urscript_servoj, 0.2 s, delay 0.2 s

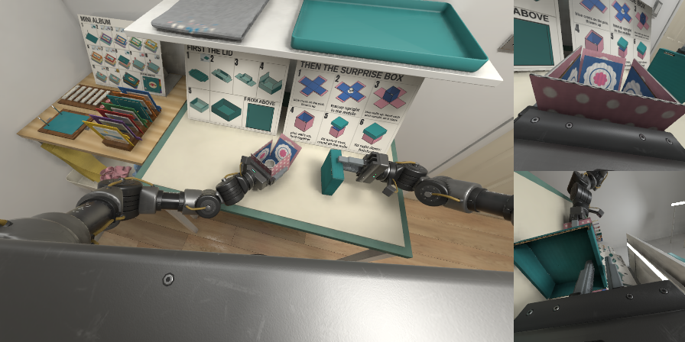R joints 54 62 -102 92 22 50 -28, 478 -247 125, 19 98 0, 0 0 100, 22. L joints 40 24 -97 98 36 -23 -139, 522 -35 48, 72 -67 -17, -68 -73 0, 100. Torso joints 756. Base. Head 3 59. Camera 118 4 636, 52 3 -85, 6 -100 0
servoj([0.9489, 1.0753, -1.7825, 1.6089, 0.3793, 0.8783, -0.4882]) # right
rq_move(205) # right
servoj([0.6915, 0.4148, -1.6932, 1.7181, 0.6307, -0.3944, -2.4254]) # left
rq_move(22) # left
set_torso([0.756])
set_base([0.000, 0.000, 0.0000])
set_head([0.0600, 1.0244])

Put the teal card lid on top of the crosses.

servoj([0.9521, 1.1173, -1.7748, 1.5748, 0.3708, 0.9430, -0.4780]) # right
rq_move(182) # right
rq_move(28) # left
set_base([0.000, 0.000, 0.0005])
set_head([0.0581, 1.0241])
